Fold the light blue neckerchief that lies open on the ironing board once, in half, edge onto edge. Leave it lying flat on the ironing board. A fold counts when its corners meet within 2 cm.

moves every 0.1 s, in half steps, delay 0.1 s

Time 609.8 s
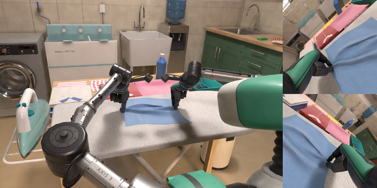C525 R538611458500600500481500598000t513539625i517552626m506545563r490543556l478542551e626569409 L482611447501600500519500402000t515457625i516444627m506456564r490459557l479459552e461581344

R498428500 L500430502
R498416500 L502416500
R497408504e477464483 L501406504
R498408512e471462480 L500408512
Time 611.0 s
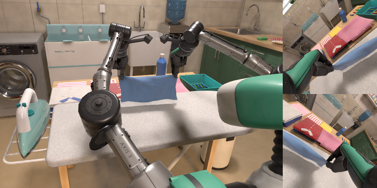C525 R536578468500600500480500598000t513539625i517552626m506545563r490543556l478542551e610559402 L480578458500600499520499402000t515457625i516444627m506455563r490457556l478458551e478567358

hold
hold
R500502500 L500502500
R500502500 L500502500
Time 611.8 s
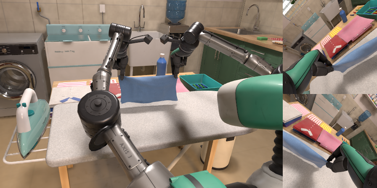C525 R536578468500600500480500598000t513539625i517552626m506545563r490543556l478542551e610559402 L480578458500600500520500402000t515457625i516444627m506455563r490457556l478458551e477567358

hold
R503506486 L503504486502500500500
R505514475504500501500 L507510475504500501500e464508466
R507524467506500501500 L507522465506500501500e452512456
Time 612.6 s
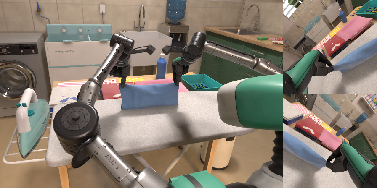C525 R538585460499600506480494598000t513539625i517552626m506545563r490543556l478542551e622560405 L482585449498600506520506402000t515457625i516444627m506455563r490457556l478458551e466571347

R511550447510500502500 L513552447510500502500
R511550445510500502500 L513550447510500502500
R511548445510500502500 L511550447510500502500
R511546447510500502500 L511546447510502502500
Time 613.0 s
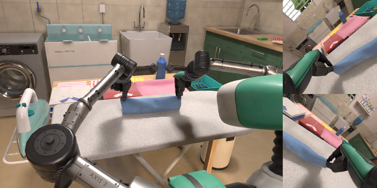C525 R540596450498599514480485597000t513539625i517552626m506545563r490543556l478542551e631561406 L484596439497599514520515403000t515457625i516444627m506455563r490457556l478458551e457578334

R511544447508500502500e518502500 L511544447508502502500
R510538449508500502500e515500499 L510538449508500500500
R509530455508500502500e511498498 L509532455508500500500
R508524461506500501500 L508524461506500501500
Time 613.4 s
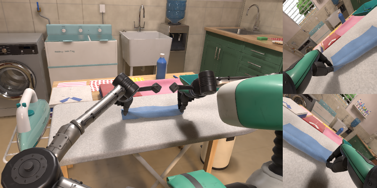C525 R542605439496598522481478596000t513539625i517552626m506545563r490543556l478542551e635561406 L486605429496598522520522404000t515457625i516444627m506455563r490457556l478458551e452584322

R506518469504500501500 L508520469504500501500
R504510482 L506508483
hold
L500500500
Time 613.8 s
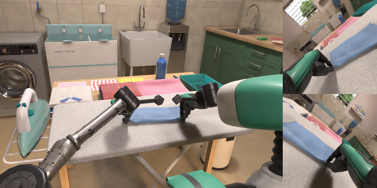C525 R543609433495597525481474595000t513539625i517552626m506545563r490543556l478542551e636562406 L487609422495597526520526405000t515457625i516444627m506455563r490457556l478458551e450586315

R500500500
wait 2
R500498498 L500498498
L500496498
hold
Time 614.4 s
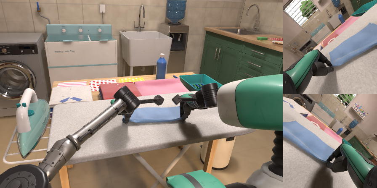C525 R543609433495597525481474595000t513539625i517552626m506545563r490543556l478542551e636562406 L487609422495597525520526405000t515457625i516444627m506455563r490457556l478458551e450586315

hold
R500498500
hold
Rt503516495i502486495m500500501r500500501 L500500500t501485495i503520493m500500501r500500501l500500501
R498500500t502506498i500495498m500499505r500499502l501498502 L498502500t501496498i502510497m500500502r500501504l500500503
R499500496492500498500t502496499i499507499m500499509r500498505l501498505 L499502496492500500500t500507499i500496499m500500506r500502508l501502506
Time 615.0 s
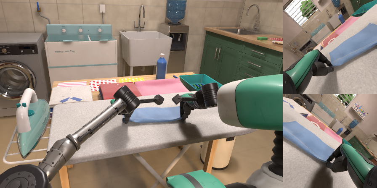C525 R543609433495597525481474595000t513538625i517552626m506545563r490543556l478542551e636562406 L487609422495597525520526405000t515458625i516444627m506455563r490457556l478458551e450586315

R502500488478500496500t502493500i498513501m500501508r500498508l501498508 L501502486478500498500t500511499i499493499m500500508r500501506l501503507
R504500478469500494500t502492500i499512500m500500503l500499506 L506500479469500494500t499511499i499492499m500501505r500501503l500501503e505482524
R506502473465500493500i499507500m500500502r500499505 L507502475465500493500m500500502r500500502l500500502e504478519
R505504475473498494500t500498500i500501499r500500502l500500501 L504504478473500494500t500502500i500498500m500500502r500500502l500500502
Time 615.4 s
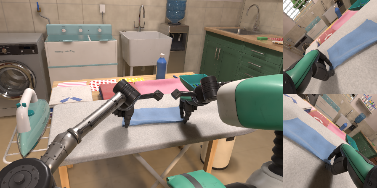C525 R544609429498600509480491598007t515532625i515563626m506545571r490541564l479539559e636562406 L488610419498600509520509402006t515468624i515438625m506456571r490459563l478460557e451585318

R505506487i500499500m500500502r500500501 L502506488l500500502
R501506496 L501506496r500500502
Rt500501500m500499501 Lm500500501r500501501l501500500
R500486500 L498484500m500501501
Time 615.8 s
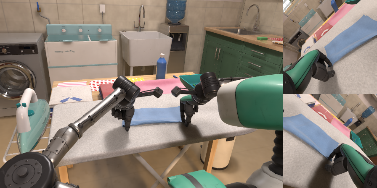C525 R544611426500600500479500598008t515531625i515563626m506544573r490540566l479539559e636563406 L488611416500600500520500402008t515469624i516437626m506455573r490459566l478460559e451583320

R503456505 L498456502
R506430509t500495500i500505500e505474487 L493432505t500506500i499495500m500501501
R511416515t500489500i500511500e505470485 L486418509t500511500i499489500
R516412524t500484500i500516500e507474485 L478412516t500516500i500484500
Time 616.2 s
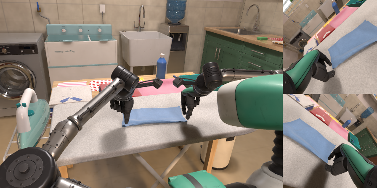C525 R545601428500600500479500598010t515529625i516565626m506543574r490540566l479539559e636561405 L487601417500600500520500402011t515472624i515435626m506456574r490460566l479461559e452581321

R518412530500502500500t500482500i500518500e507478487 L471410521t500518500i500482500
R520424531t500482500i500518500e504482489 L471422521t500518500i500482500
R519434528t500482500i500517500e504482489 L474432519t500518500i500483500
R514456519t500482500i500516500 L481458512t500515500i500483499
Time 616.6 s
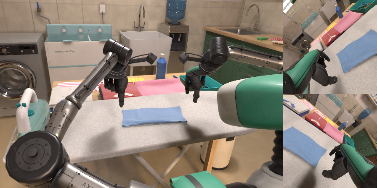C525 R549583434500600500480500598043t515508625i516587626m506543574r490540566l479539559e637556402 L481584421500600500520500402044t515493625i515412626m506457574r490460566l479461559e455575326

R506478509t500483498i500514498 L491480506t500516499i500485498
Ri500510498 Lt500511498
hold
hold
